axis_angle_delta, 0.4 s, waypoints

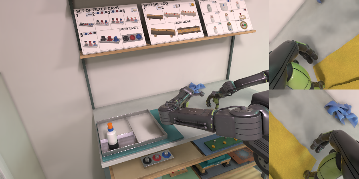R 556 -97 28, 0 0 -100, 100 3 0, 50, tips 15 15 124, 24 79 125, 6 80 125, -10 40 66, -21 39 59. L 601 111 28, 1 1 -100, -96 26 -1, 49, tips 15 -15 124, 24 -79 125, 6 -79 125, -10 -41 66, -21 -39 60. Base. Camera -330 694 699, 88 -23 -41, -28 -95 -9

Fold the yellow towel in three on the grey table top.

right position: 0.0 0.1 -1.4; rotation: 0.12 -0.23 -0.97 1.0; gripper: 5.0; thumb: 0.0 0.0 0.0; index: 0.0 0.0 0.0; middle: 0.0 0.0 0.0; ring: 0.0 0.0 0.0; little: 0.0 0.0 0.0
left position: 0.1 0.1 -1.3; rotation: -0.40 -0.17 -0.90 1.1; gripper: 5.0; thumb: 0.0 0.0 0.0; index: 0.0 0.0 0.0; middle: 0.0 0.0 0.0; little: 0.0 0.0 0.0
base: 0.0 0.0 0.0
